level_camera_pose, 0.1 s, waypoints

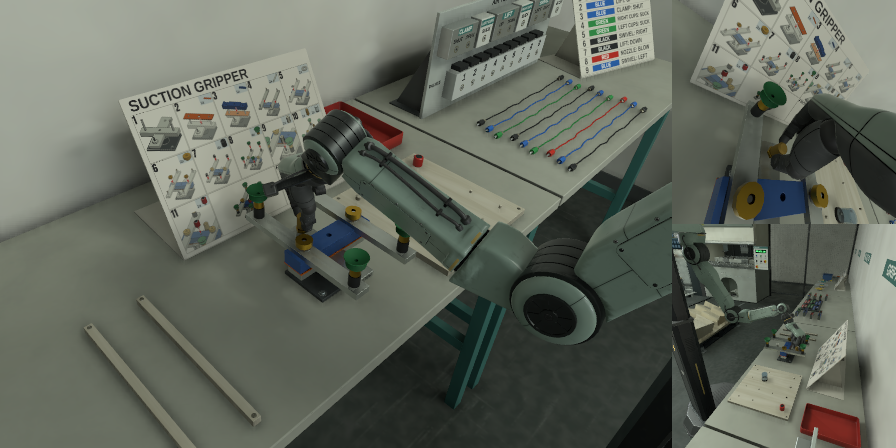R -25 589 757, 9 99 9, -40 -4 92, 11, tips 21 35 149, 21 76 150, 8 54 75, -14 52 67. Base. Camera 669, 4 62 78, 100 -6 0
R494647439509599509460496592011t500500500i500500500m500500500r500500500 B500500500

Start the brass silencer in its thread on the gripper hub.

R494647439506599510437496577010i500499500m500500501 B500500501
